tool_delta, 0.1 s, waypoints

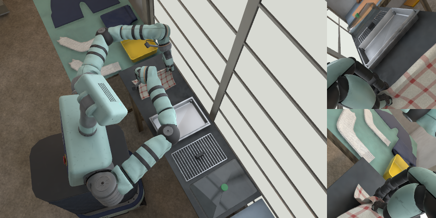R -122 1221 748, 0 100 0, -44 0 90, 0, tips 12 38 102, 19 46 105, 3 48 103. L 16 1221 814, 1 100 -1, -45 1 89, 0, tips 11 -35 104, 19 -42 105, 3 -45 104. Base. Camera 1308, 0 90 43, 100 1 0

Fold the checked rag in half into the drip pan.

R500500484500501498500t504521488i497481491m501495498 L500500483499500500500t505473486i497520489m502507497 B500501500
